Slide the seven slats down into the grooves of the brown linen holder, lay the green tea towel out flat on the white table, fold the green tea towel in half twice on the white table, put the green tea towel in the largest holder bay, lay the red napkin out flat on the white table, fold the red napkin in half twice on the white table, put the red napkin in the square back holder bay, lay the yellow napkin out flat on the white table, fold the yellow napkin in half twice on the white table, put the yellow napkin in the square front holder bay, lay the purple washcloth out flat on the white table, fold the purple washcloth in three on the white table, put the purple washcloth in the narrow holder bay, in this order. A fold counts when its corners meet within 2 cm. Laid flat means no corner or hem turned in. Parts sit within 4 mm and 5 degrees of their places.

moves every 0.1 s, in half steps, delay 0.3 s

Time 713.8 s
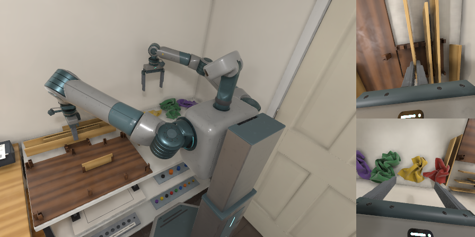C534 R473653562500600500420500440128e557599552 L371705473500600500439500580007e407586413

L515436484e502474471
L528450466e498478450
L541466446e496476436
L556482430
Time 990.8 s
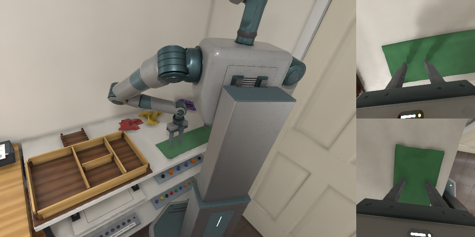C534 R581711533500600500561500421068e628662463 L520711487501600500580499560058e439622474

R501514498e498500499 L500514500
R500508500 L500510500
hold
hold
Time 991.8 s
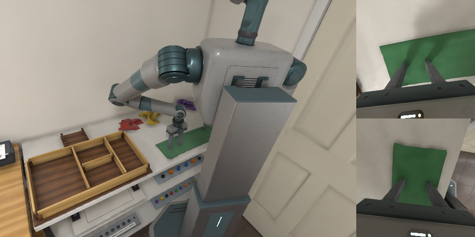C534 R581715533500600500561500420070e627662463 L520715487501600500580499560060e440623474

R467510513502482501500 L501512476500482500500
R462510516502480501500 L499512472500478500500
R458512518500478503500 L499512469500476500500
R457512517500478503500 L499512469498476499500
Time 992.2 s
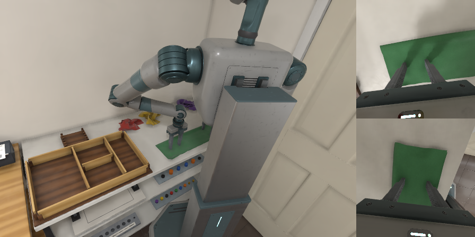C534 R578715535500600500565500424070e626662465 L520715486500600501577499564060e440624473

R455510519500478503500 L499512469498476499500
R454510518502478501500 L499514472498478499500
R454510518502478501500 L501514473500478500500
R453510515502476501500 L501514473500478500500
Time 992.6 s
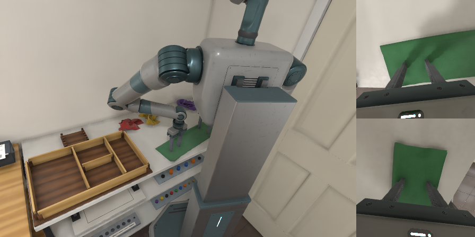C534 R572715538500600500574500433070e623660470 L520715482500600501567499574060e440626469

R455510513500476503500 L501514473500478500500
R453510512499478502500 L501514476498478499500
R453510512499478502500e470490523 L503514477498478499500
R452510514502478501500 L503514477498476499500
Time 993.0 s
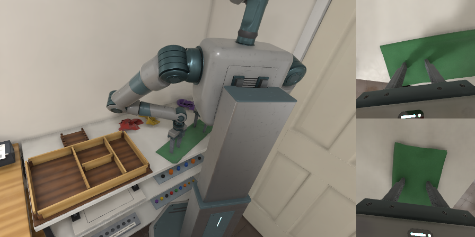C534 R564715541500600500582500443070e620659476 L521715479500600501558499582060e439629465

R453510512502478501500 L503512477500476500500
R452510511502478501500 L504512478500478500500
R451510508499478502500 L505512481500478500500
R453510509499478502500 L505514481498478499500
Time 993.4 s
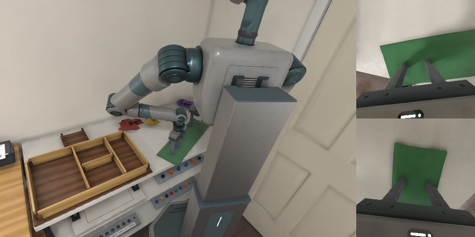C534 R557715543500600500588500453070e615657480 L521715476500600501547499588060e439631462

R453510509499478502500 L506514482498478499500
R454510508502478501500 L506514482500478500500
R452510506502480501500 L505514484500478500500
R452510504502480501500 L507512485500478500500
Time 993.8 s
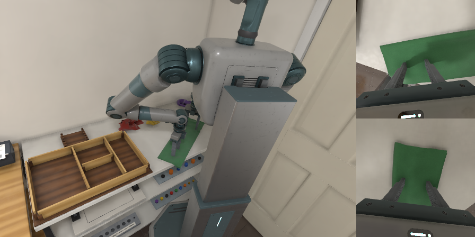C534 R549715545500600500594500465070e610655485 L522715474500600501536499593060e440633459

R452510504499480502500 L507512485498478499500
R450510502499478502500 L507512488500478500500
R452510504499478502500 L508512489500478500500
R454510500500478500500 L508512489500478500500
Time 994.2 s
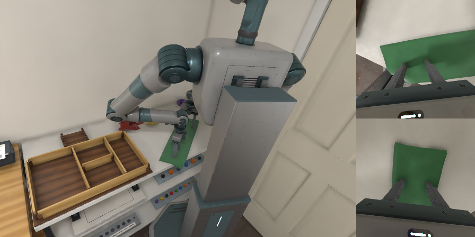C534 R541715547500600501597500476070e605653489 L523715472500600501524499597060e441635456

R457510500502480501500 L508512489500480500500
R463510499500484503500 L507514490500482500500e506508492
R471510498499488502500 L506514492500486500500e504506495
R478510499499490502500 L505514494e504506495
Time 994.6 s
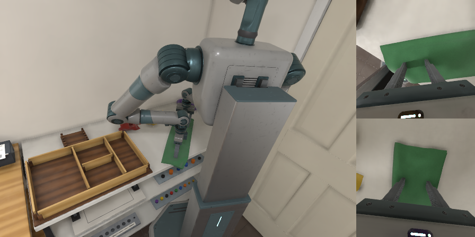C534 R533715547500600500599500488070e600650493 L524715471499600501512499599060e442637454

hold
hold
hold
hold
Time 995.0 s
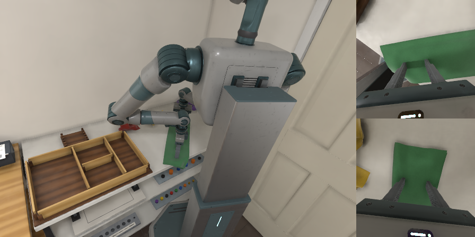C534 R528715548500600500600500495070e596648495 L525715471499600501505499600060e443638453

hold
L504508495498498499500
L504500495
L503488492501498498500
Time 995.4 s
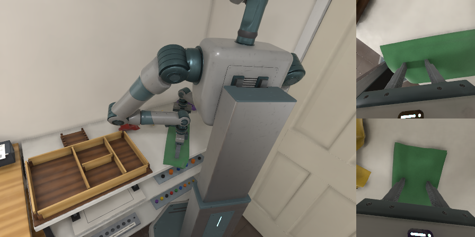C534 R528715548500600500600500496070e595648495 L525715471499600501505499600060e443638453

L502476491504498498500
L502468484511498498500
L501468473518498499500
L500472457527498498500
L499474449534500498500
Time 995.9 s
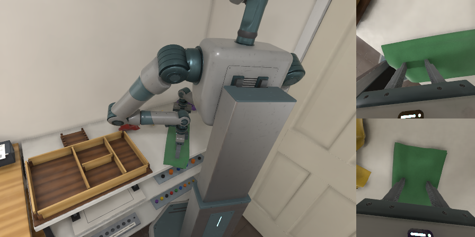C534 R528715548500600500600500496070e595648495 L525713470500600501504499600060e442638452

L500474444540500498500
L499472442542500497500
L499472442542500497500
L499474442542500497500
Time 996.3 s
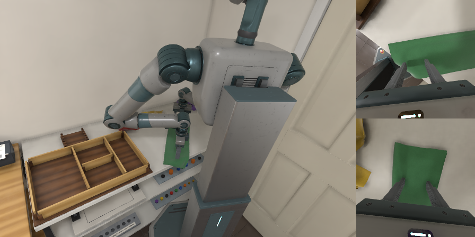C534 R528715548500600500600500496070e595648495 L525708464501599514503486599060e440639444

L498482446543498500500e498508418
L499490449544498498500e501506423
L501500453544500498500
L500506454542500497500
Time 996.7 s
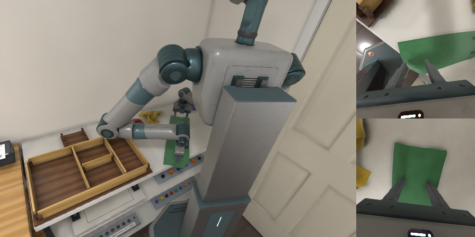C534 R528715548500600500600500496070e595648495 L524704455502593538503462593060e438641429

L501508456542500497500
L500510454541500499500
L498512456541500499500
L499514459538500499500
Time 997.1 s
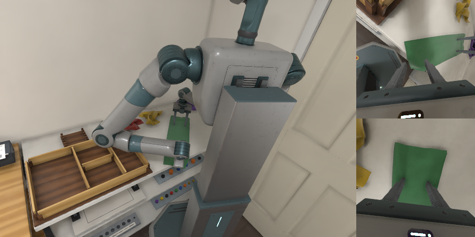C534 R528715548500600500600500496070e595647495 L524704446502580560502440580060e439642416

L501522466534502498500
L502532474528502499500e529518479
L502540481524500498500e531520489
L503542487518500499500
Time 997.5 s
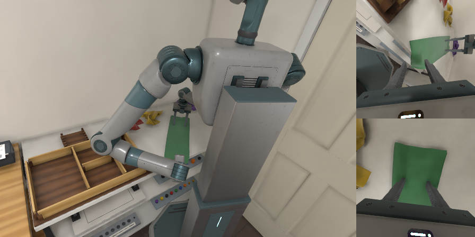C534 R528715548500600500600500496070e595647495 L524705440502566575501425566060e442644406

L503538490516500499500
L502528491510500500500
L502516494
L500508497
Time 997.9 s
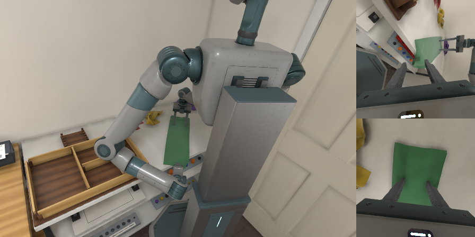C534 R528715548500600500600500496070e595648495 L524711436503552585501415552060e447647403

L500502500500500500500
hold
hold
hold
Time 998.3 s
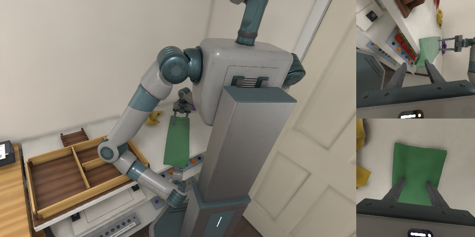C534 R528715548500600500600500496070e595648495 L524715434504547588501412547060e450648402

L501500498
hold
R501504496
R501498496
R501488496
R504476495500500503497e502504491
R508466493504504505500e514510485
R513462490507506510494e527518478
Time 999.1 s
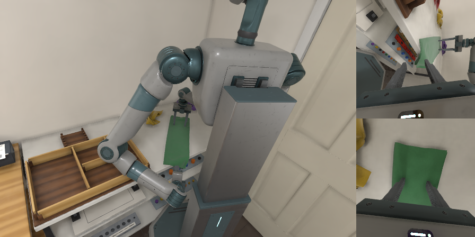C534 R528715547500600500600500496070e595648495 L524716435504547588501412547060e449648402

R521466486511512516500
R526468482515516524494
R531472479517518528500
R531470479520520530493
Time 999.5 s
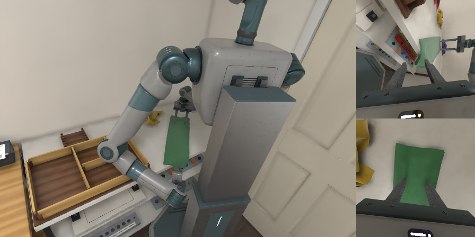C534 R528711547498600501600502495061e598649493 L524716435504547588501412547060e450648402

R534470478520520530500
R534470478521520531494
R536470480521520531500
R534468478521520531494
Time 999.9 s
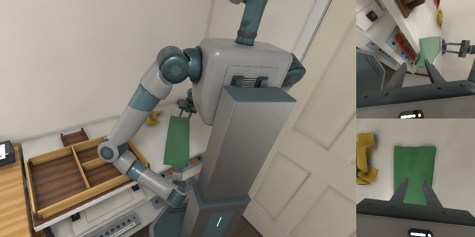C534 R533705544483598512597518486048e609656483 L524716435504547588501412547060e450648402

R536468480520520530500e562518406
R535470481518518529500e555514408
R527476485515516524500e543508424
R521482489512512517500e532504444
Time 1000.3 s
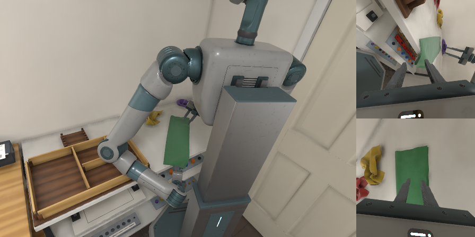C534 R538700541470592524591535479036e622661469 L524716435504547588501412547060e450648402

R512488494e517502468
R505494496504502505503
hold
R501500498500500500497
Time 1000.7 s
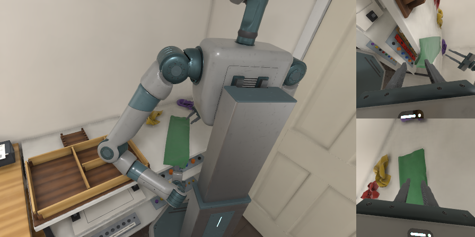C534 R543695538458583537581552474036e630663456 L524716434504547588501412547060e450648402

hold
hold
hold
hold
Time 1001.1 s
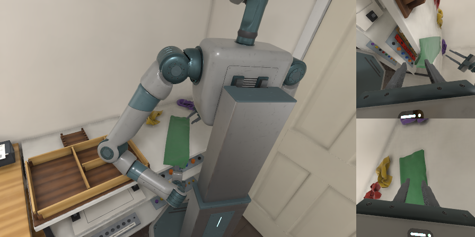C534 R544695538457582539580554474039e631663454 L524716435504547588501412547060e450648402

hold
hold
R502498497
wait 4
L498500499
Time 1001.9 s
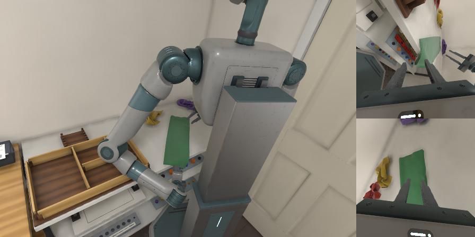C534 R544695537457582539580554474034e631663454 L524716435504547588501412547060e449648402

L496500499 B500498500
L494498498 B500496500
L491498498 B499495500
L490498497 B499494500
L482498497 B499492500
L481498495 B499491500
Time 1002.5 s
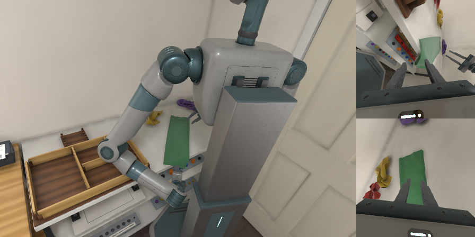C534 R544695538458582539580554474034e632663454 L524716435504547588501412547060e450648402

R503500500 L477498497 B499490500
L475500496 B499489500
L472500497 B499488500
L471500495e481488505 B498487500
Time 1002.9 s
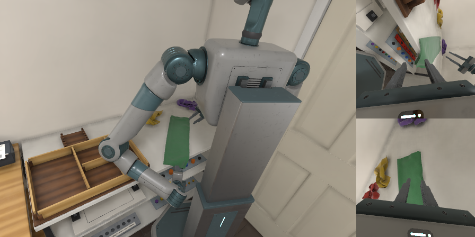C534 R548695538458582539580554474034e635663454 L524716435504547588501412547060e451646402

L468498496 B498486500
L464498495 B498485500
L464498495 B498485500
L462500496 B498484500
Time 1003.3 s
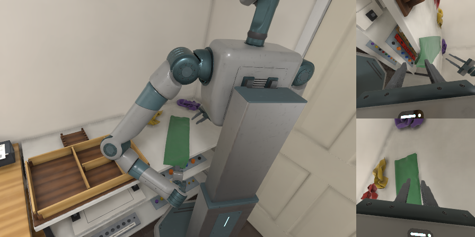C534 R554695539458582539580554474034e641663455 L525716435504547588501412547060e453644403

L461500495 B498484500
L458498496 B498484500
L458498496 B498484500
L458498496e476480505 B499483500
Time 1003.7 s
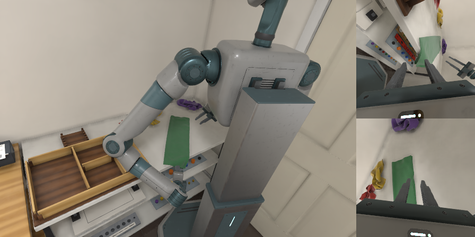C534 R560695539458582539580554474034e647663456 L525716435504547588501412547060e455641404

L459500494e478482506 B498483500
L459498494 B498483500
L461498495 B498484501
L461498495 B498484501
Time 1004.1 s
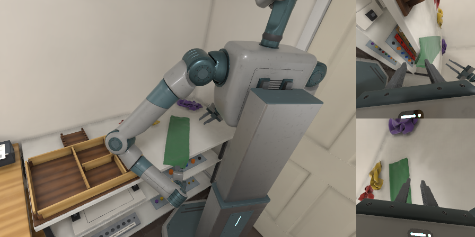C534 R568695540458582539580554474034e654663456 L525716435504547588501412547060e458638404

L461500495 B498485500
L464500495 B499486500
L466498495 B499486500
L468498496 B498487500
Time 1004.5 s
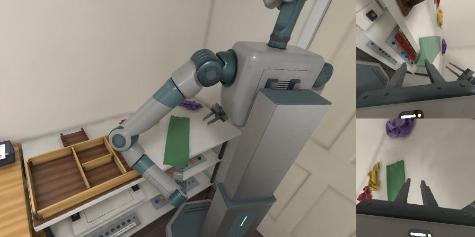C534 R574695541457582539580554474034e661663457 L525716435504547588501412547060e461634405

L471498495 B498488500
L474498495 B499489500
L475500496 B499490500
L478498499e491492506 B499492500
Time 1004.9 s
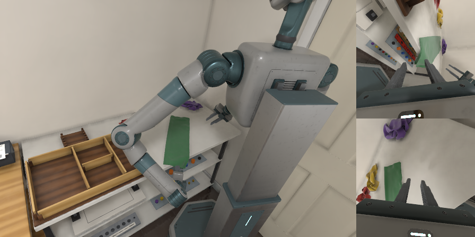C534 R580695541457582539580554474034e667663458 L525716435504547588501412547060e464631405

L481498498 B499493500
L485498496 B499494500
L490500497 B499495500
L492498497
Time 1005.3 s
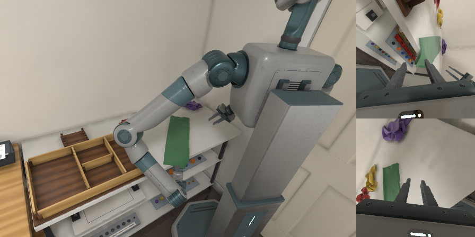C534 R584695542457582539580554474034e672663458 L524716435504547588501412547060e466629406

B500498500
hold
hold
hold
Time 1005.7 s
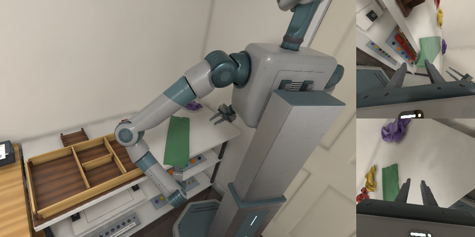C534 R586695542457582539580554474034e674663458 L524716434503547588501412547060e467628406

L502500501500496500500
L502500507500490500500
L502502514500482500500
L503502520502478501500
L501504521502474501500
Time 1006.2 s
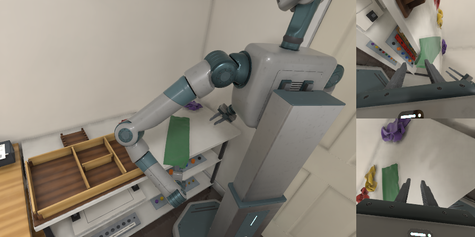C534 R586695542457582539580554474034e674663459 L524716435503547588500412547060e467628406

L501504521500472503500
L501504521499472502500
L500502523499472502500
L501502521500472500500
